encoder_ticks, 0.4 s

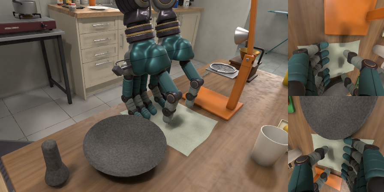R joints -7 71 7 62 -58 51 -92, 929 -79 44, 26 -23 -94, -70 62 -35, 58, tips 0 -45 232, 37 42 235, 0 42 235, -37 42 235. L joints -10 83 -23 33 19 50 135, 1023 23 41, 26 -23 -94, 71 -62 35, 57, tips 0 44 232, 37 -41 234, 0 -41 234, -37 -41 234. Torso joints 80. Camera 863 -561 399, 4 86 -52, 100 -1 7
1963,2861,2123,2756,1388,2628,998,58,0,-45,232,37,42,235,0,42,235,-37,42,235,1939,2994,1787,2429,2263,2621,3588,57,0,44,232,37,-41,234,0,-41,234,-37,-41,234,80

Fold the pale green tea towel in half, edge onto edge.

1961,2858,2122,2764,1387,2624,1004,58,0,-45,232,37,41,235,0,41,235,-37,41,235,1938,2990,1789,2440,2263,2613,3584,59,0,44,231,37,-43,235,0,-43,235,-37,-42,234,80
